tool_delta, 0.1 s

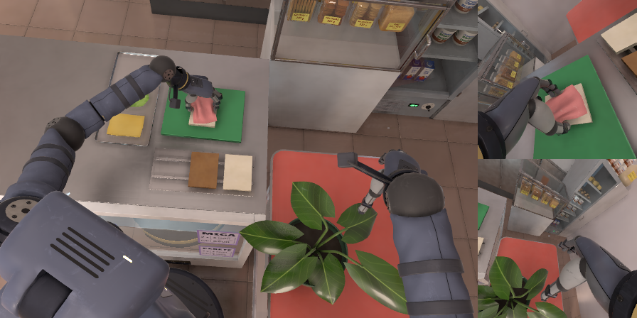R 317 660 260, 0 100 0, 52 0 85, 96, tips 15 -12 123, 21 106 124, 4 106 125, -13 107 122, -28 104 102. L -41 1036 664, 1 100 0, -98 1 -19, 67, tips 15 -6 124, 24 -88 125, 6 -88 125, -10 -40 66, -22 -39 60. Base. Camera 1072, 7 91 42, 100 -7 0

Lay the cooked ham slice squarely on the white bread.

R500500500 L500500500500500500483t500489500i500511500m500510500r500500499l500500500 B500500500
